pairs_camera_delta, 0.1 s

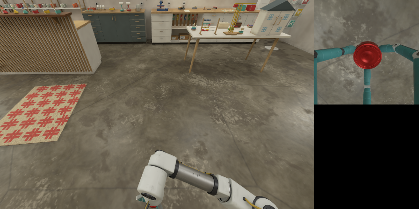R -15 454 594, 0 71 70, -57 -58 59, 53, tips 0 -32 198, 29 18 199, -27 17 199. Base. Head -7 43. Camera 1466, 0 -72 -69

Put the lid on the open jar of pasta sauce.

position x=+0 y=-18 z=-19 rotation rx=+0.3 ry=-0.1 rz=+0.0 grip=-15 thumb thumb_x=+0 thumb_y=+33 thumb_z=-9 index index_x=-51 index_y=-28 index_z=-24 middle middle_x=+51 middle_y=-25 middle_z=-24 | base forward=+0 left=+0 turn_left=+0.0
